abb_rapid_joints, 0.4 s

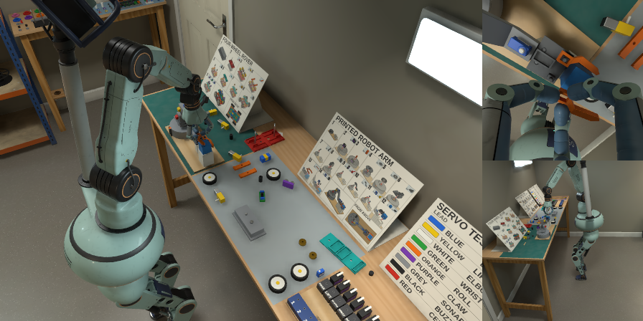R joints -32 9 122 -10 39 125, 337 204 993, 8 0 -100, 8 -100 1, 14, tips 0 -13 131, 14 7 132, -15 7 132. Torso joints 278. Base. Camera -79 -915 2008, 34 63 -70, 88 -48 -1
MoveAbsJ [-32.3,9.1,122.0,-10.2,39.1,124.8], vmax, fine, tool0;
g_MoveTo 13.9;
Set_thumb [0.0,-12.7,130.7];
Set_index [14.2,6.6,132.4];
Set_middle [-14.9,6.8,132.3];
Set_torso [278.1];
Set_base [0.0,0.0,0.0];

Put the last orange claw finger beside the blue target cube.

MoveAbsJ [-34.7,11.7,122.2,-11.6,36.3,133.3], vmax, fine, tool0;
g_MoveTo 0.0;
Set_thumb [0.0,-10.3,129.5];
Set_index [1.3,4.6,124.4];
Set_middle [-2.1,4.3,124.2];
Set_base [0.0,0.1,0.0];
